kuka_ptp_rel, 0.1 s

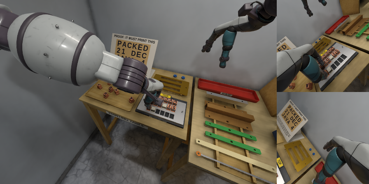R joints 88 64 -28 119 -115 95 -142, 685 -369 254, 0 0 -100, 100 0 0, 119, tips 21 -14 152, 30 130 154, 6 130 154. L joints 142 29 -115 131 52 -54 78, 565 -84 82, 3 0 -100, -76 65 -2, 14, tips 21 -34 153, 23 -83 155, 9 -55 92. Torso joints 337. Base. Head -3 46. Camera 244 -4 487, 70 -3 -72, -5 -100 0

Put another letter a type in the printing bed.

L: PTP_REL {A1 0.68, A2 0.47, A3 -0.90, A4 -1.05, A5 2.69, A6 3.65, A7 -5.71}
L: GRIP(14.6)
